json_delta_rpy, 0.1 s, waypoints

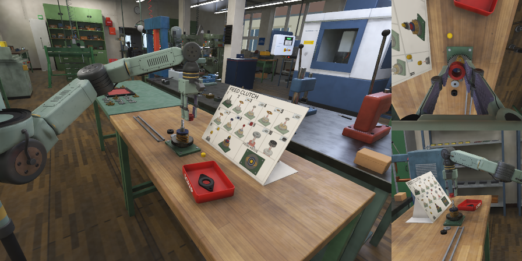R 785 133 1034, 0 0 -100, -100 -6 0, 33. Base. Camera 406 -575 1304, 46 80 -39, 87 -49 4

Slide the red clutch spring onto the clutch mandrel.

{"arm": {"position": {"x": -12.1, "y": 29.6, "z": 10.0}, "rotation": {"roll": 0.1, "pitch": 0.2, "yaw": -0.1}, "grip": 0.23}, "base": {"forward": -0.2, "left": 0.2, "turn_left": 0.0}}
